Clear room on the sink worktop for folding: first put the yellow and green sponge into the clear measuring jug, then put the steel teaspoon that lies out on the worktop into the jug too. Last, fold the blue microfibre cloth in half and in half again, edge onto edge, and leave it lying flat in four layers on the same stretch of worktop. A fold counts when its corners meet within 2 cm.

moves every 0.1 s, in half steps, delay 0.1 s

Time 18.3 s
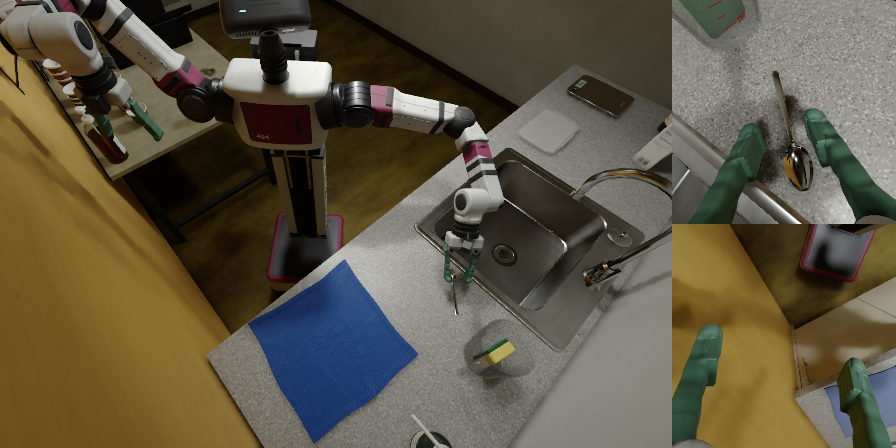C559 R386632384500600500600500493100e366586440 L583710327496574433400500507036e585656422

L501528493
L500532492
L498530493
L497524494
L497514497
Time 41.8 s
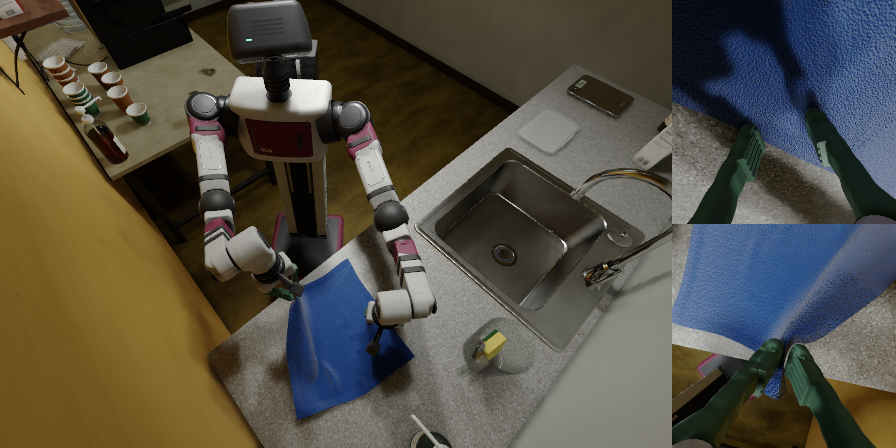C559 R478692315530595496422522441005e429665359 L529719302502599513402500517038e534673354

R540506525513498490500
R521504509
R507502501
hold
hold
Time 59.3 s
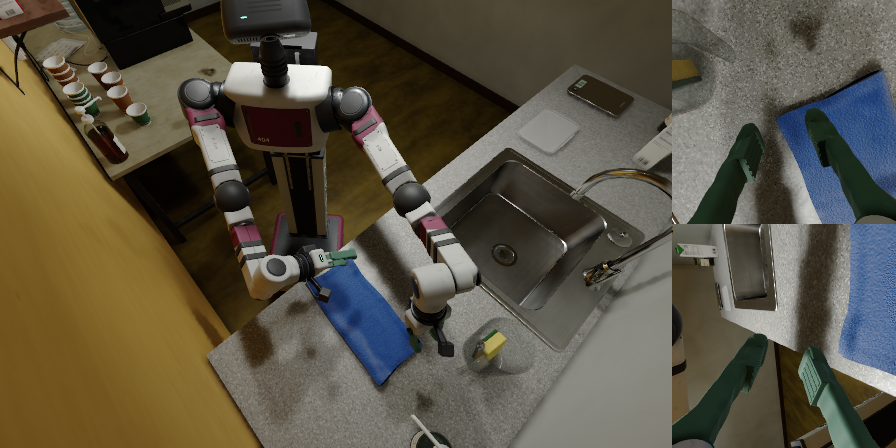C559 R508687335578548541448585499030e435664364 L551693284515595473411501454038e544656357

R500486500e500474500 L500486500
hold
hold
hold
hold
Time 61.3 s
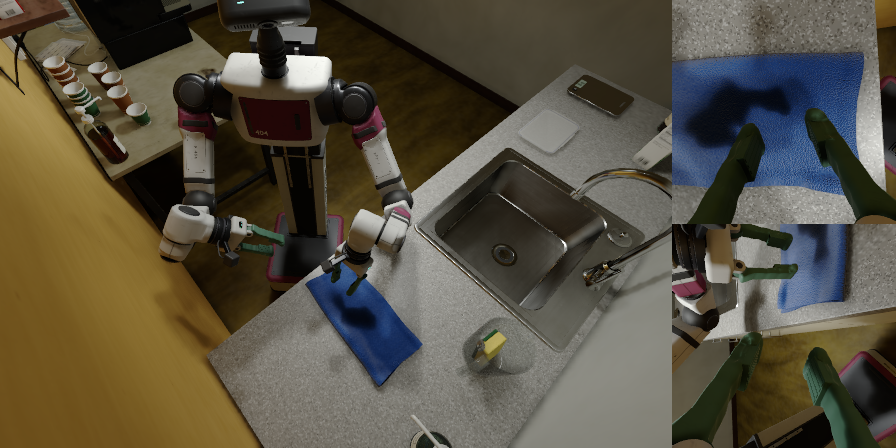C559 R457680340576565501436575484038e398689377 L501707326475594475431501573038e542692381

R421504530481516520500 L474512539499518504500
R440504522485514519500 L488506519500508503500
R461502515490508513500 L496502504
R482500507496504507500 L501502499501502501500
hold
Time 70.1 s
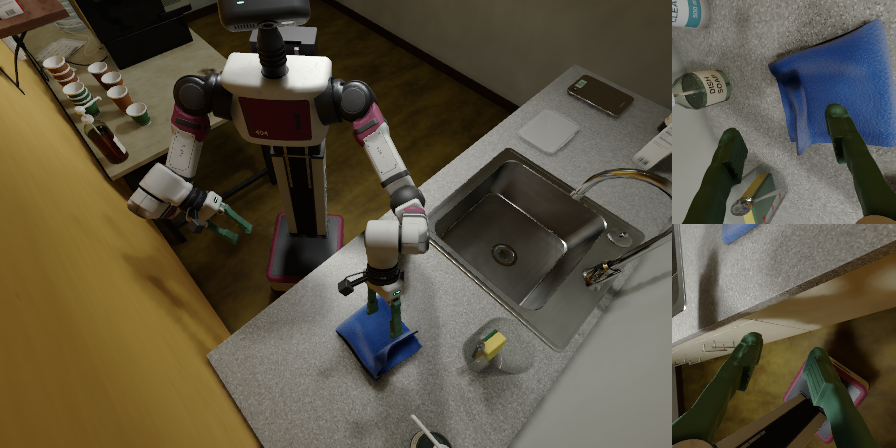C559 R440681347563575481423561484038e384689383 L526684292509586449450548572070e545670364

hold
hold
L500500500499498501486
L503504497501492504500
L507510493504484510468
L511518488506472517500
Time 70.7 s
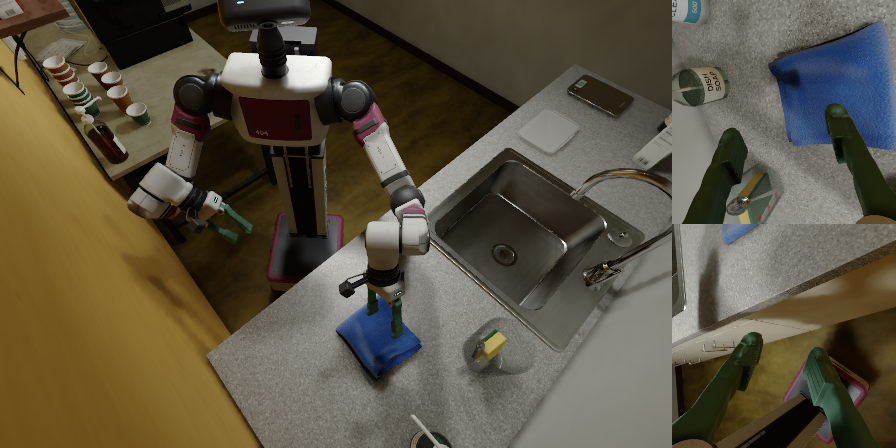C559 R440681347563575481423561484038e384689383 L527685292509586450445546570070e545670364

L514526486507460521500
L518530484509450522500
L521532484510444524500
L520532485509442525500
L518532487509442522500
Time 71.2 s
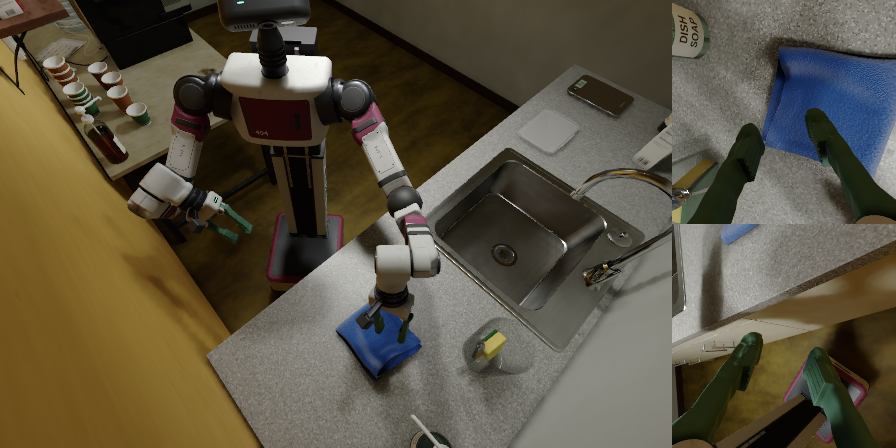C559 R440681347563575481423561484038e384689383 L531692288510592463412525540038e542667361

L518534490509442520500
L518532493507442518500
L518530493506442517500
L518530495507440515500
L516528498506444514500
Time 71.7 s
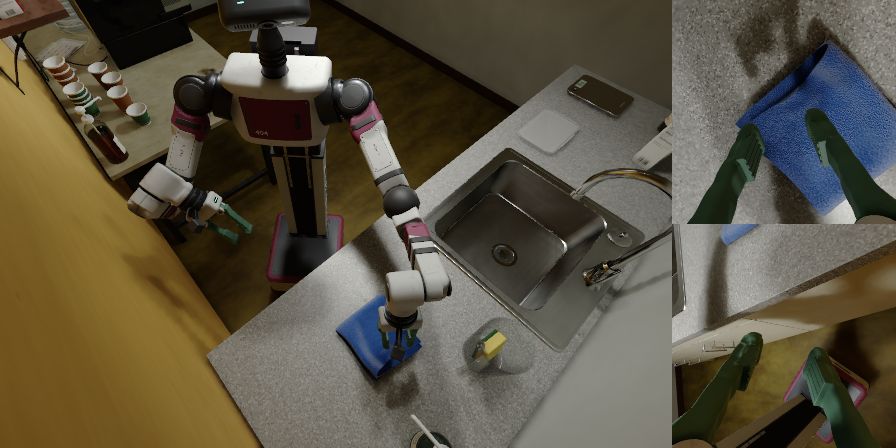C559 R440681347563575481423561484038e384689383 L537703285509597478402505481038e538659356

L513524501504450510500
L510518501504462507500
L507512501501476504500
hold
L501500501500498500500
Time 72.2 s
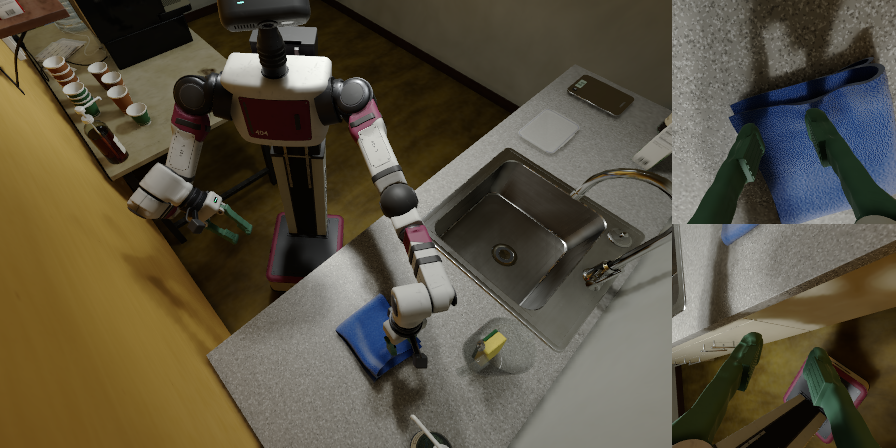C559 R440681347563575481423561484038e384689383 L539707285509598484412500452038e536655354

hold
L500500500
hold
L500502500
L501518496497500500500
L503536494496500499500
L503544494
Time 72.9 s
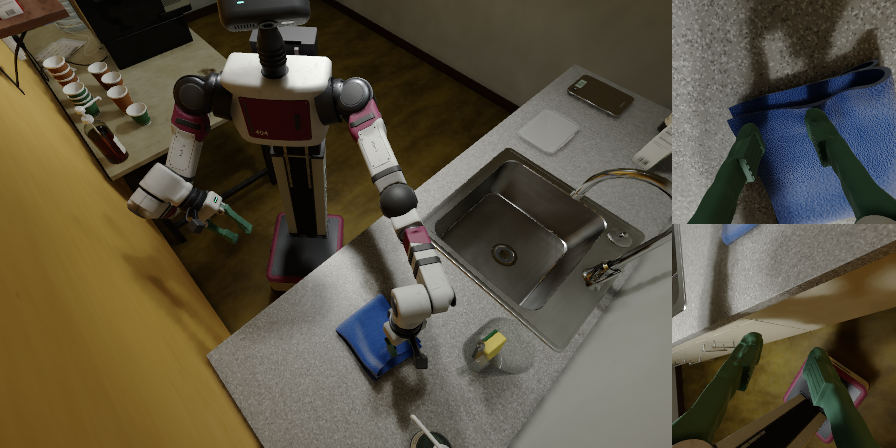C559 R440681347563575481423561484038e384689383 L540710285509598483413499451038e536655354

L503542494499500499500
L500524497
hold
hold
L501508499500500500490
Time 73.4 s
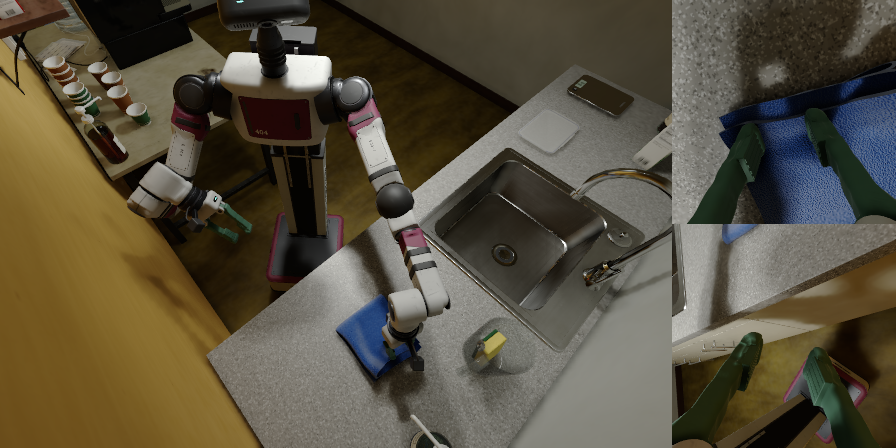C559 R440681347563575481423561484038e384689383 L540716284510598482413500451038e534655354

L500508500500500500490
L500506500501500501490
hold
hold
L500508500500500500490
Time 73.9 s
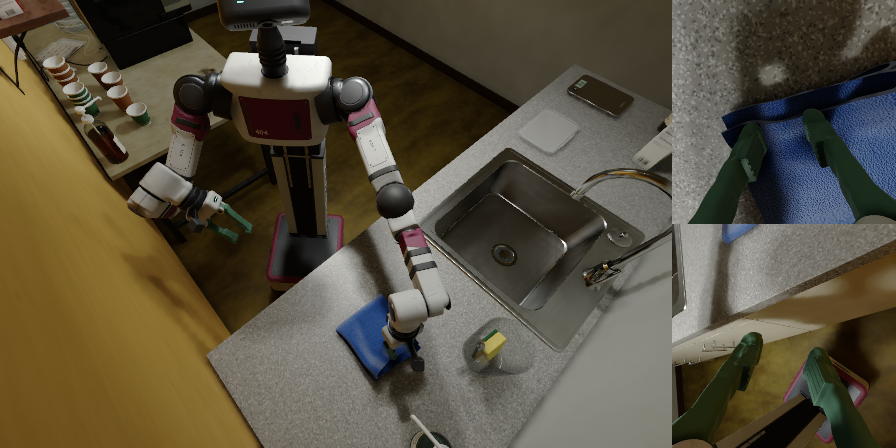C559 R440681347563575481423561484038e384689383 L540716284509598482413500452028e534654353

L500506500500500500490
L501506501501500499490
L501506501501500499490
L500506500501500501492
L500506500501500501494
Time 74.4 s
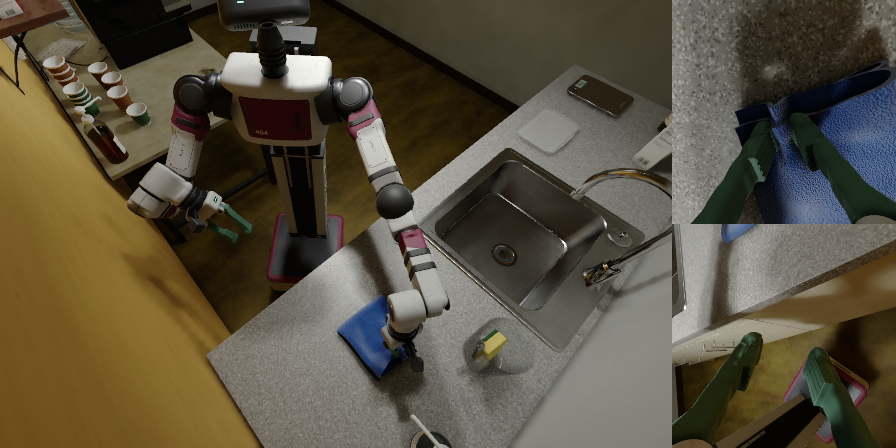C559 R440681347563575481423561484038e384689383 L540717284510598482412500452011e534655354

L501504501500500500495
L501504501500500500495
hold
hold
hold
L501496501
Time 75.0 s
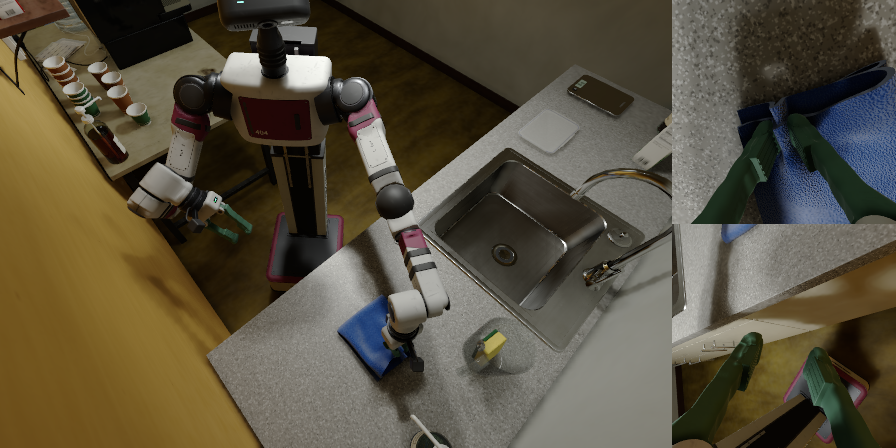C559 R440681347563575481423561484038e384689383 L540717284510598482412500452009e534655353

L500488503
L499482504
L497478506
L497476509
L495476511
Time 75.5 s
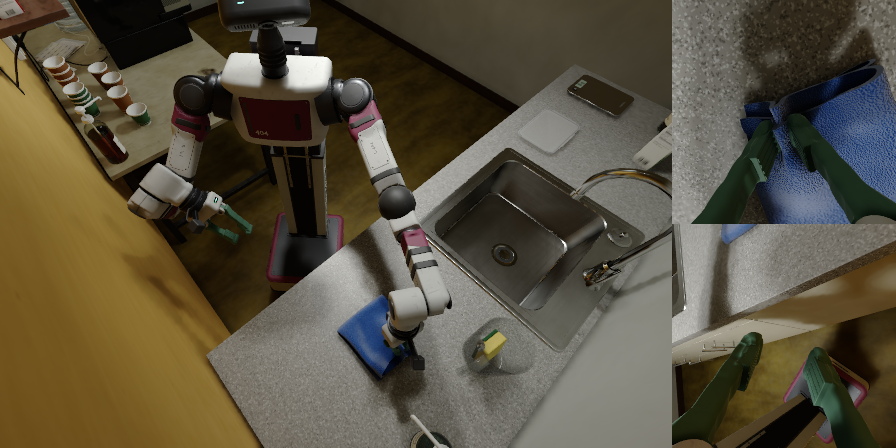C559 R440681347563575481423561484038e384689383 L540713284510598482412500452008e535657355

L493480513
L495486511
L496494507
hold
hold
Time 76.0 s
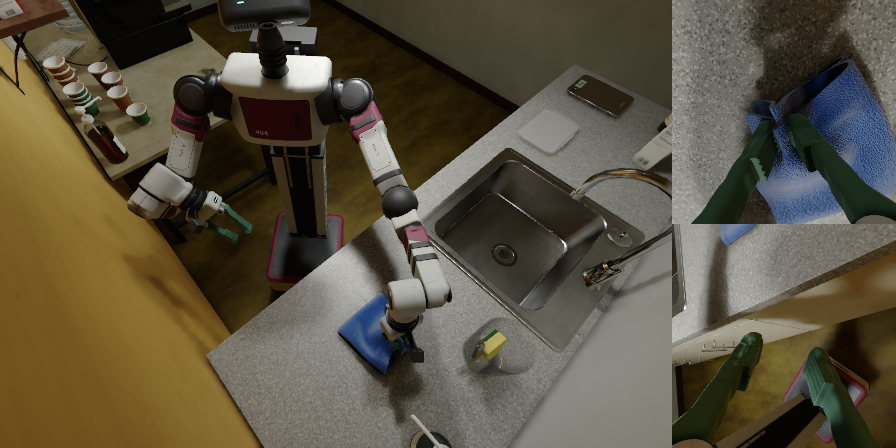C559 R440681347563575481423561484038e384689383 L538708287510598482413500452008e538661357

L500498500
L500498500500500500510
L500500500500500500505
L500500500
hold
hold
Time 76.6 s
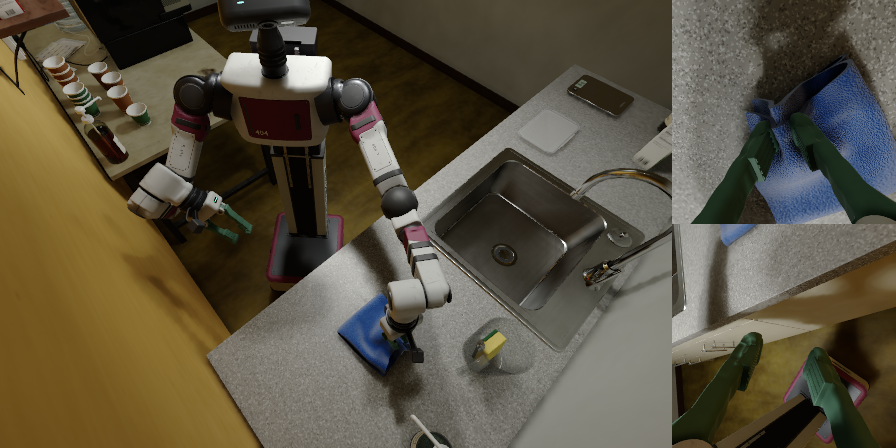C559 R440681347563575481423561484038e384689383 L538708287510598482413500452014e538661357

hold
hold
hold
L500500500500500500503
hold
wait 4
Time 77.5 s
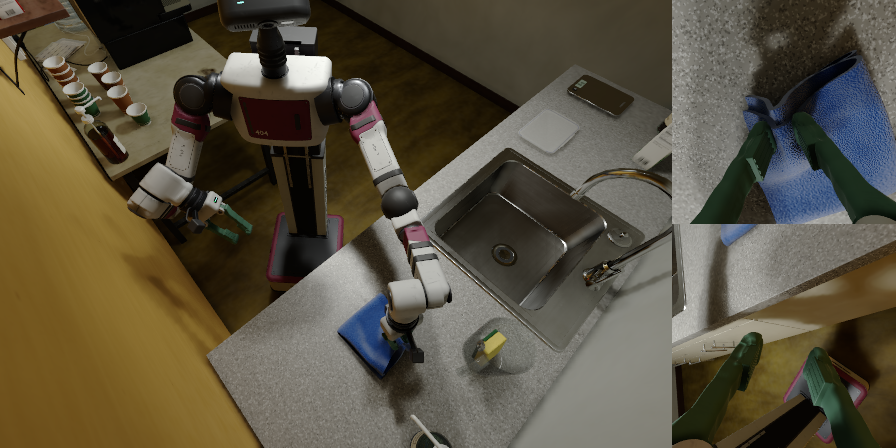C559 R440681347563575481423561484038e384689383 L538708287510598482413500452017e538660357

hold
hold
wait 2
L515500495496498499515
L531500488493496496500
L541506484493496496500
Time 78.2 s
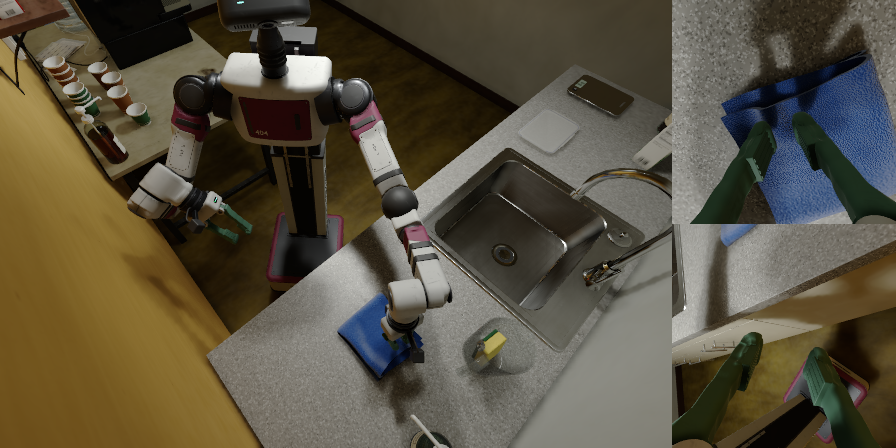C559 R440681347563575481423561484038e384689383 L539708287510598481413500451017e538660357

L543512481491496495500
L538518484493498496500
L528522488494498497500
L518524493
L508526497
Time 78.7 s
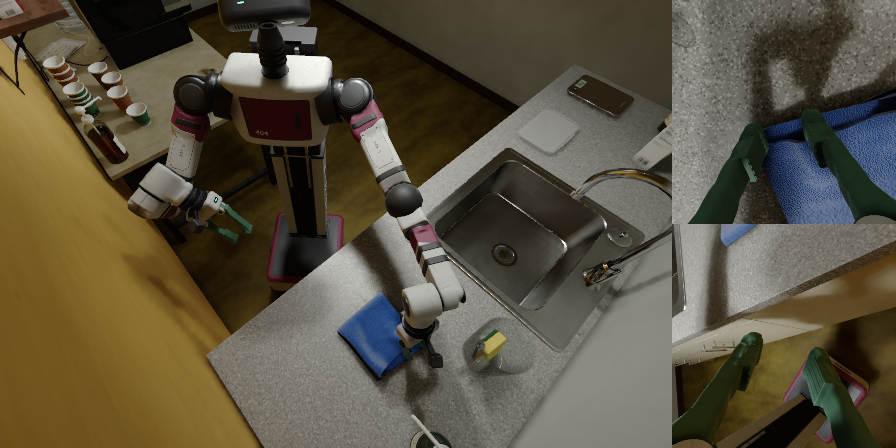C559 R440681347563575481423561484038e384689383 L550713282514596475414500448032e539656356

L501524499
L499520499
L497512500
L497506500
hold
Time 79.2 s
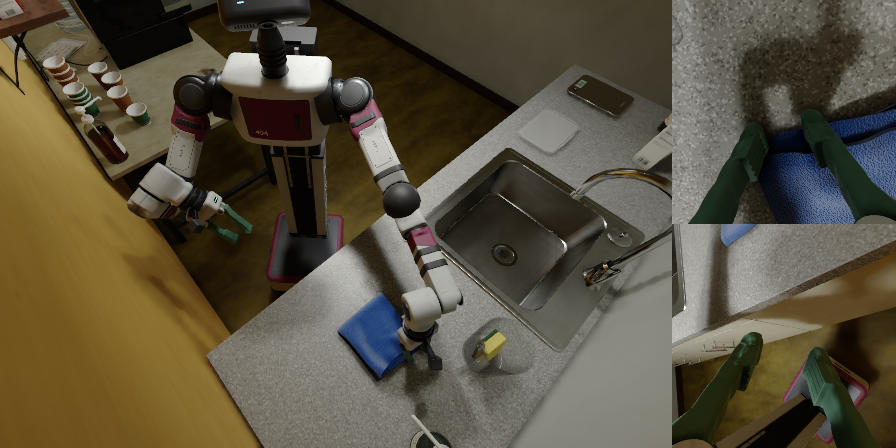C559 R440681347563575481423561484038e384689383 L551718282515596475414500448032e538655355

L500502500500500500490
L500502500500500500490
L499504499501500499490
hold
L500502500500500500490
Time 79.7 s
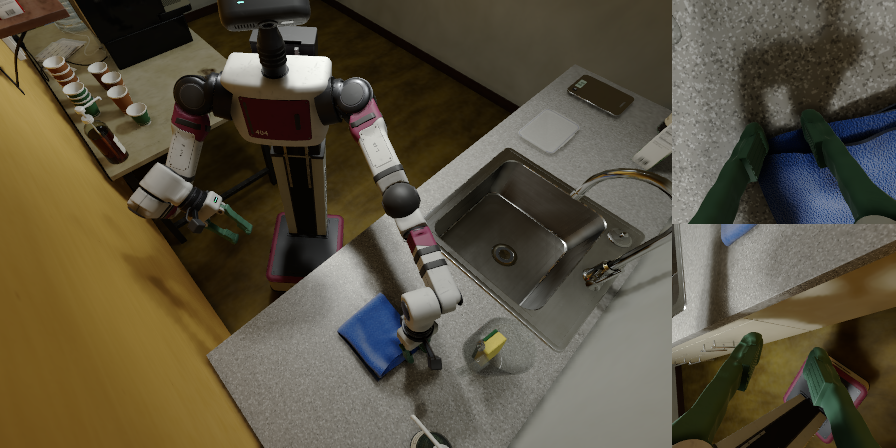C559 R440681347563575481423561484038e384689383 L550718282515596475414500448029e537654355

hold
hold
L501502501
hold
hold
